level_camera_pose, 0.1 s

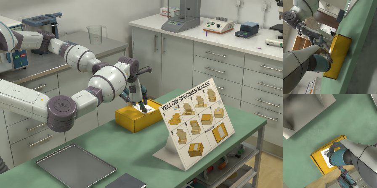R -7 873 1847, 33 51 79, -17 86 -48, 0, tips 44 96 117, 40 136 150, 7 50 81. L -76 954 1969, 68 74 -2, -33 32 89, 0, tips 44 -96 117, 39 -137 150, 7 -50 80. Base. Camera 1905, -1 42 91, 100 2 0
R498718712533551579483586452000t500500500i500500500m500500500 L481738742568574498467532589000t500500500i500500500m500500500 B500500500

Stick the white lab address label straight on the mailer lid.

R500720714533549581482587454000i501511495 L481740742567574499468530590000t501500500i506504500
